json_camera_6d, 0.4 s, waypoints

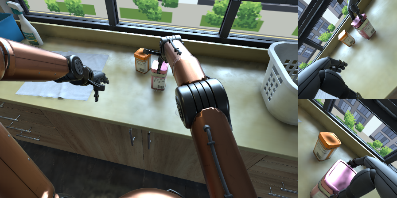R 55 -160 794, -20 59 79, 25 -74 62, 78, tips 12 -4 104, 20 86 105, 5 86 106, -8 36 47. L -188 -35 655, 0 65 76, -22 74 -64, 81, tips 13 10 103, 18 -89 104, 3 -89 105, -11 -90 102. Camera 1483, 0 -65 -76
{"right": {"position": [0.055, -0.160, 0.794], "rotation": [-0.947, -0.321, 0.000, 0.252, -0.744, 0.619], "gripper": 0.078, "thumb": [0.012, -0.004, 0.104], "index": [0.020, 0.086, 0.105], "middle": [0.005, 0.086, 0.106], "ring": [-0.008, 0.036, 0.047]}, "left": {"position": [-0.188, -0.035, 0.655], "rotation": [0.975, 0.169, -0.145, -0.222, 0.740, -0.635], "gripper": 0.081, "thumb": [0.013, 0.010, 0.103], "index": [0.018, -0.089, 0.104], "middle": [0.003, -0.089, 0.105], "ring": [-0.011, -0.090, 0.102]}}

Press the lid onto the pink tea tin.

{"right": {"position": [0.054, -0.158, 0.796], "rotation": [-0.947, -0.321, -0.001, 0.252, -0.744, 0.618], "gripper": 0.063, "thumb": [0.012, 0.010, 0.105], "index": [0.019, 0.078, 0.107], "middle": [0.005, 0.080, 0.106], "ring": [-0.008, 0.036, 0.047]}, "left": {"position": [-0.188, -0.035, 0.655], "rotation": [0.975, 0.169, -0.145, -0.222, 0.740, -0.635], "gripper": 0.081, "thumb": [0.013, 0.010, 0.103], "index": [0.018, -0.089, 0.104], "middle": [0.003, -0.089, 0.105], "ring": [-0.011, -0.090, 0.102]}}
